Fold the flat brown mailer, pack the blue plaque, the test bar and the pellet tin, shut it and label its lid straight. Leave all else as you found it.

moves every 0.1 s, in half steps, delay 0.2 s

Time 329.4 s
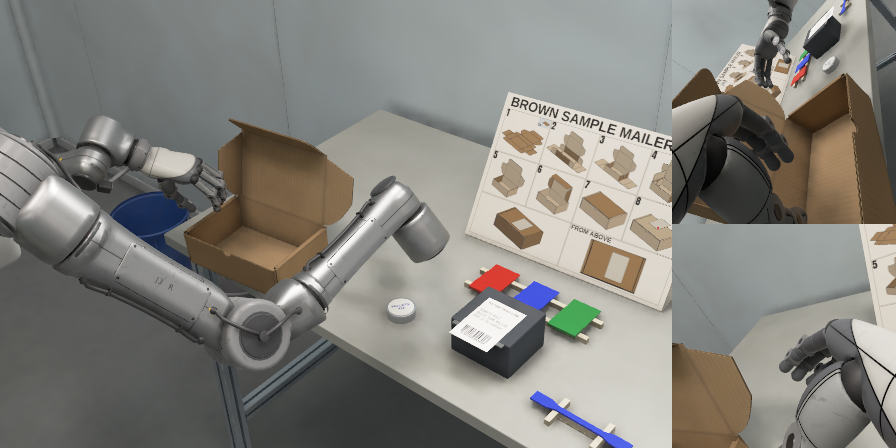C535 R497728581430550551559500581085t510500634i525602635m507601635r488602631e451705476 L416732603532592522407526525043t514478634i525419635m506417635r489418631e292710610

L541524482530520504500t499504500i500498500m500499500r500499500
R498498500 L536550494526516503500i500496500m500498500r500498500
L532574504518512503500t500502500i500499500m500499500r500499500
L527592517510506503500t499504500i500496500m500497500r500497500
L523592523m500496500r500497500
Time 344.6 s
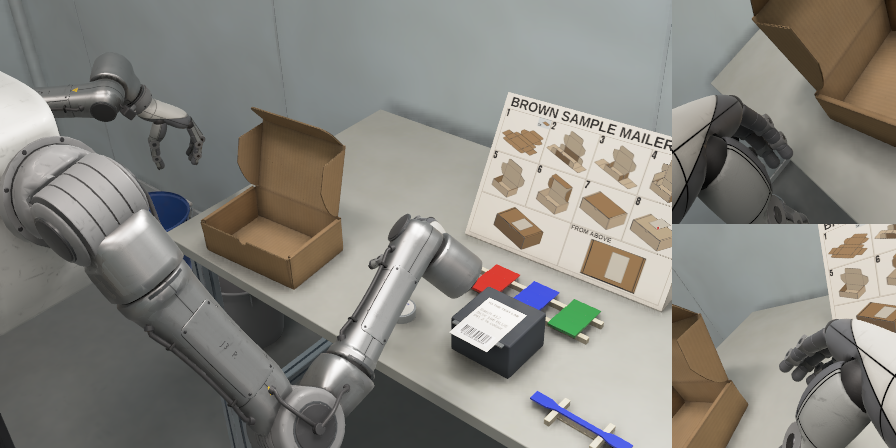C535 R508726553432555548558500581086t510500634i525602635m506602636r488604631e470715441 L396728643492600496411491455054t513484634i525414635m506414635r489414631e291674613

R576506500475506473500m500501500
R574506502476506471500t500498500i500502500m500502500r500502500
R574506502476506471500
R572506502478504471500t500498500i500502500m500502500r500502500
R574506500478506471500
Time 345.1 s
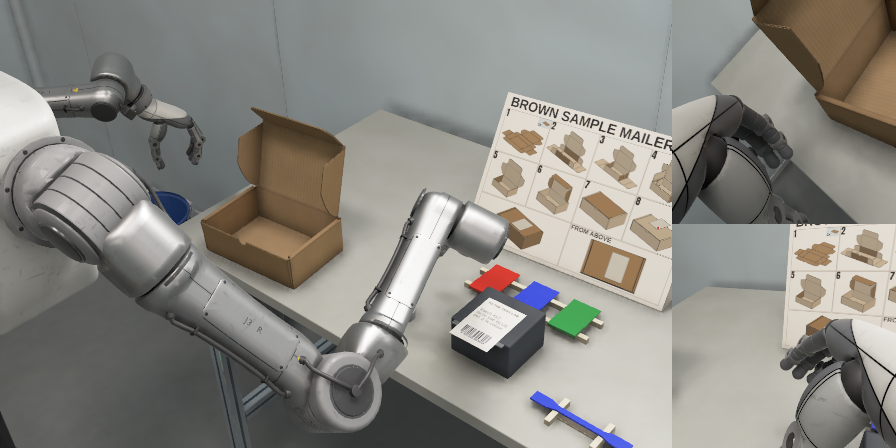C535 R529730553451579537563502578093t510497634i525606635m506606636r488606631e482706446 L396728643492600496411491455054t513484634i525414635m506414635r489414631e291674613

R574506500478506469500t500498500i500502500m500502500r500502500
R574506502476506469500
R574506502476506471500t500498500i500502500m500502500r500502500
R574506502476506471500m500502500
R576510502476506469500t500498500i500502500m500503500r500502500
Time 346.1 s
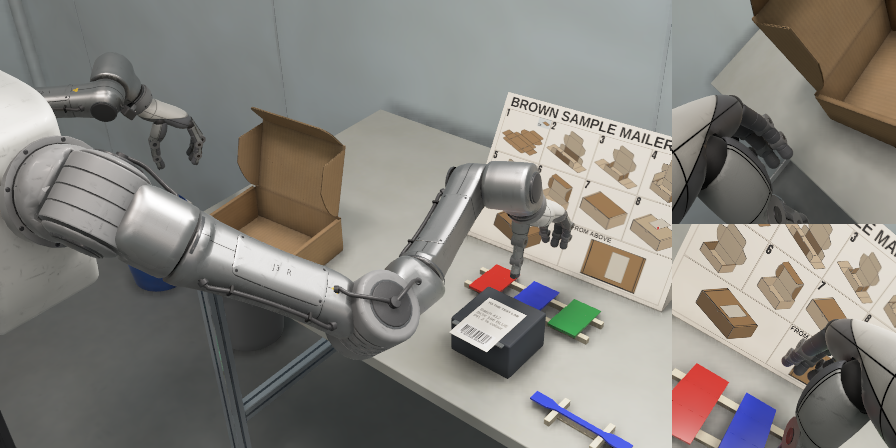C535 R569736553498600501570501572103t509492634i525611635m507611636r488611631e496691465 L396728643492600496411491455054t513484634i525414635m506414635r489414631e291674613

hold
R498498498
hold
R496520502500498500500
R492556504500496500500
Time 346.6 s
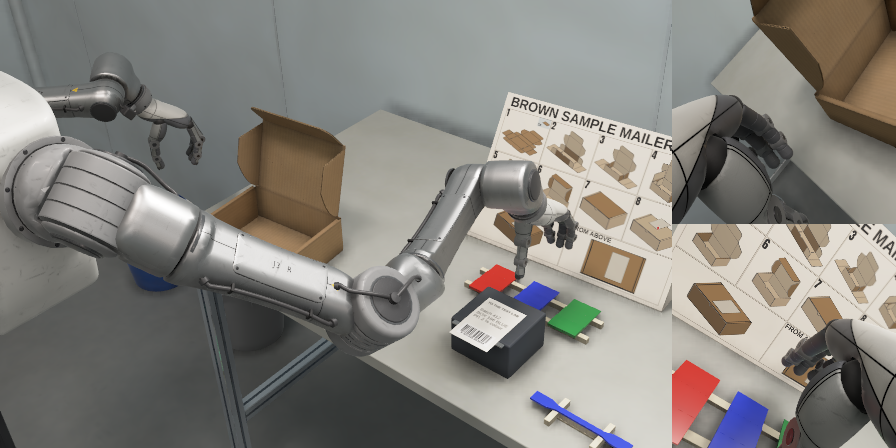C535 R570736553500600500570500571103t509491633i525611635m507611636r488611631e496690467 L396728643492600496411491455054t513484634i525414635m506414635r489414631e291674613

R492584504500496500500
R494594502502496500500
R496578502
R498550498
R498524500500500498500
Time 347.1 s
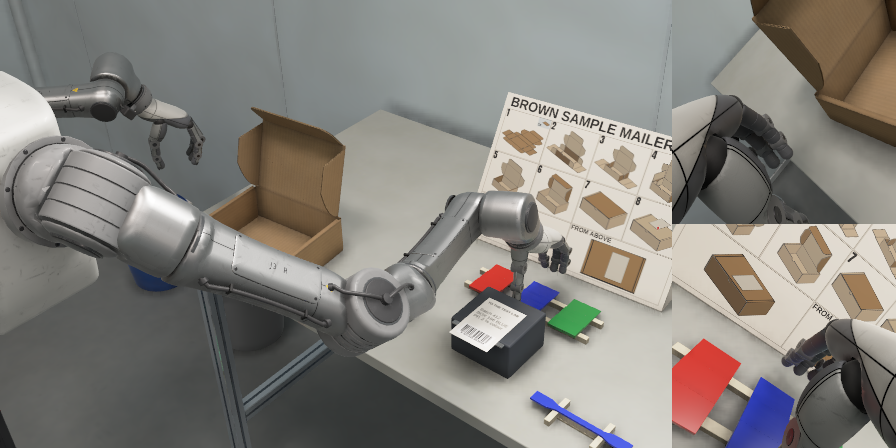C535 R569753554499600500568501573103t509491633i525611635m507611636r488611631e493694470 L396728643492600496411491455054t513484634i525414635m506414635r489414631e291674613

R496516498
R496510500
R498506498
hold
hold
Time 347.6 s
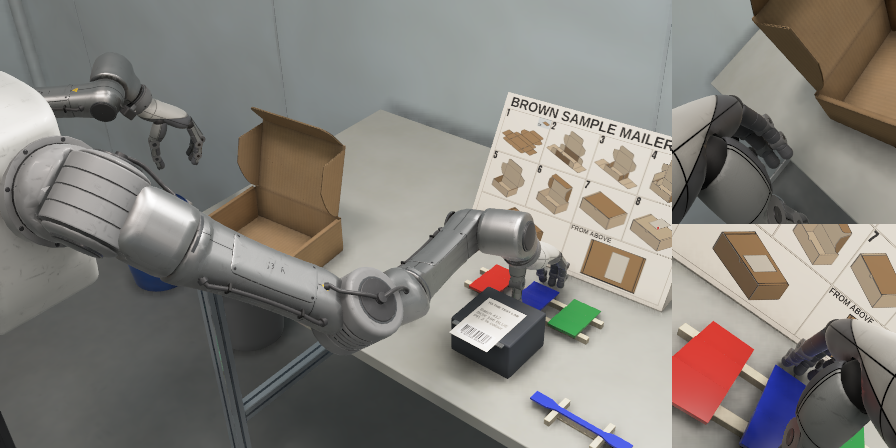C535 R568759554500600500568500573103t509491633i525611635m507611636r488611631e491695473 L396728643492600496411491455054t513484634i525414635m506414635r489414631e291674613

Rt501504500i499498500m500498499r500496500
Rt501507500i499494500m500494499r500492500
Rt502510500i500492500m500491500r500490500
Rt502510500i500491500m500490500r500490500
Rt502510500i500491500m500490500r500494500
Rt500505501i500499500m500499500r500498500
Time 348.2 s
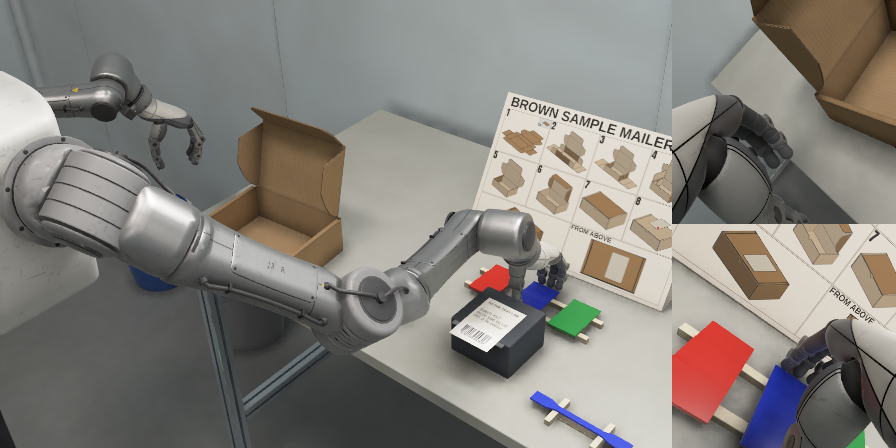C535 R568760554500600500568500573089t510499634i525604636m506605635r488603631e491695473 L396728643492600496411491455054t513484634i525414635m506414635r489414631e291674613

Rt500512501i500496501m500499500
Rt501520501i500493501m500497500r500501500
R498494498t501520500i499490501m500494500
R498484498t500518500i499489501m500493500r500499500
R498466498t500517499i499490501m500493500r500497500
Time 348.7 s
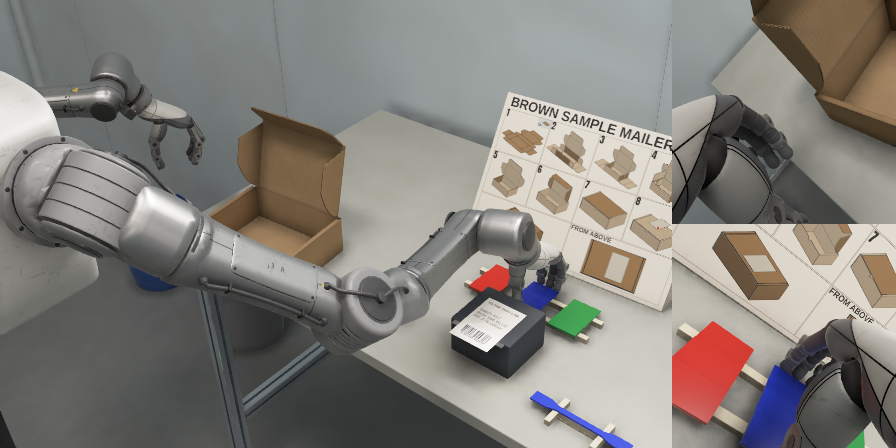C535 R568759554500600500568500573084t511503634i525603635m507604635r488599631e491695473 L396728643492600496411491455054t513484634i525414635m506414635r489414631e291674613

R498438498t500516499i500491500m500491500r500496500
R498416498t500515499
R498400500t500515499
R498416500t500516499
R500454500t500516500
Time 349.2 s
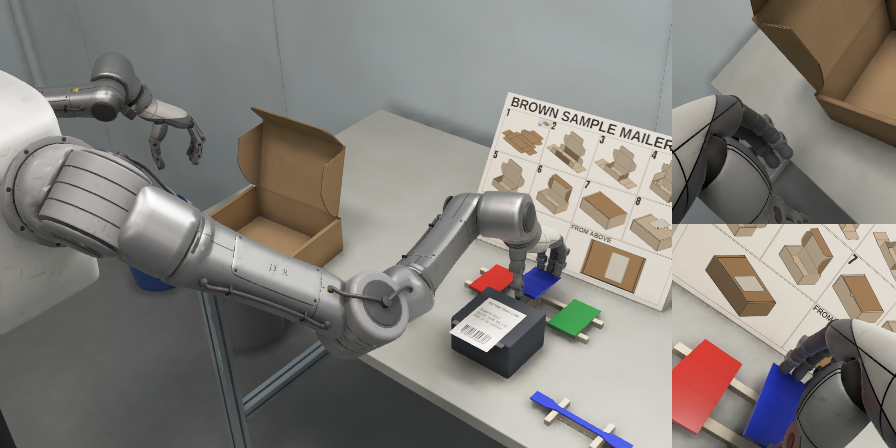C535 R568746554500600500568500573077t512508634i525599635m507602635r488595631e494693468 L396728643492600496411491455054t513484634i525414635m506414635r489414631e291674613

Rt500516500
Rt500516499
R498498498t500516499
R474494499t500516499
R434492502t500516499
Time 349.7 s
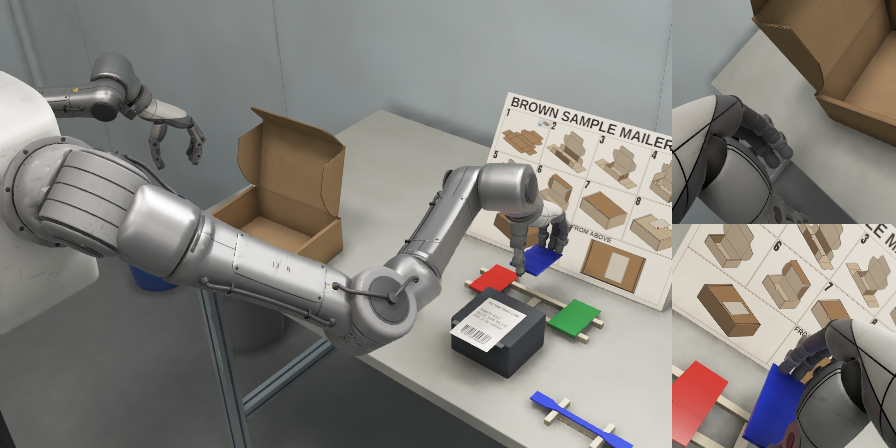C535 R568738555500600500568500573077t511507634i525599635m507602635r488595631e495691468 L396728643492600496411491455054t513484634i525414635m506414635r489414631e291674613

R401492507t500516499
R390494506500498500500t500516499
R388496506t500516500
R389498508500498502500t501516500
R389496510t501516500
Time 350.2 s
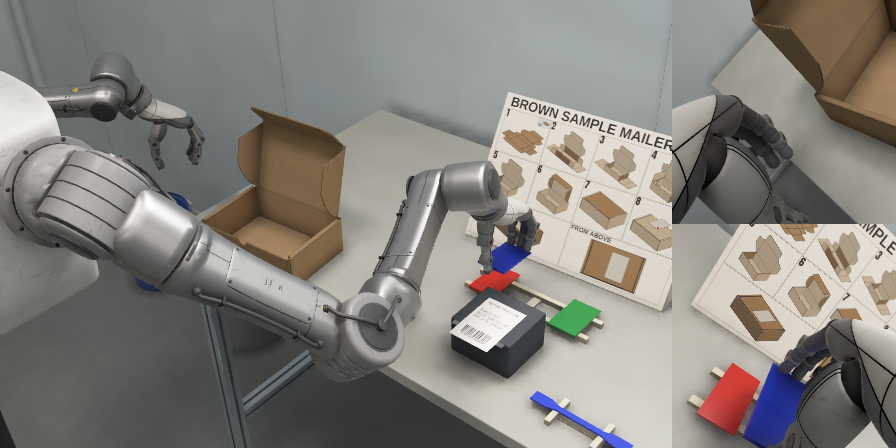C535 R552736556501600500568499573077t512508634i525599635m507602635r488595631e490699462 L396728643492600496411491455054t513484634i525414635m506414635r489414631e291674613

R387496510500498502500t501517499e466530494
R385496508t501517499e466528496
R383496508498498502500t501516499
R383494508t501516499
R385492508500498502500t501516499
